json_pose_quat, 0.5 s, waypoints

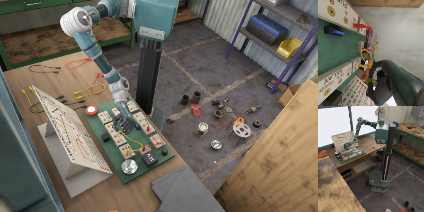R 622 1 897, 79 -25 -56, 31 95 2, 0, tips 17 34 107, 24 55 108, 7 45 63, -10 43 56, -22 42 51. Base. Camera 1211 182 1791, -67 -3 -74, -19 97 14
{"arm": {"position": [0.622, 0.001, 0.897], "rotation": [0.466, 0.144, 0.871, -0.066], "gripper": 0.000, "thumb": [0.017, 0.034, 0.107], "index": [0.024, 0.055, 0.108], "middle": [0.007, 0.045, 0.063], "ring": [-0.010, 0.043, 0.056], "little": [-0.022, 0.042, 0.051]}, "base": [0.000, 0.000, 0.000]}

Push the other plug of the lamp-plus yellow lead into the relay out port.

{"arm": {"position": [0.623, 0.000, 0.861], "rotation": [0.479, 0.169, 0.859, -0.074], "thumb": [0.019, 0.041, 0.104], "index": [0.020, 0.050, 0.105], "middle": [0.007, 0.046, 0.062]}}
